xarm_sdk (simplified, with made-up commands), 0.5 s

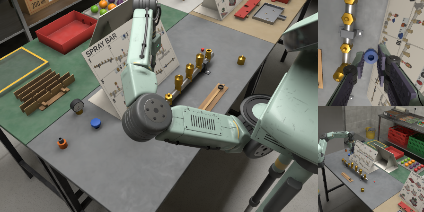R 653 -38 190, 0 0 -100, 98 18 0, 22. Base. Camera 191 548 830, 38 -55 -75, -82 -58 0
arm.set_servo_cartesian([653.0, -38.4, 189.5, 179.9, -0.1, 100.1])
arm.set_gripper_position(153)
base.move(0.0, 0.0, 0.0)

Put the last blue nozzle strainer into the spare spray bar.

arm.set_servo_cartesian([628.4, -157.9, 188.6, 180.1, -0.2, 98.7])
arm.set_gripper_position(124)
base.move(0.1, -0.2, 0.0)
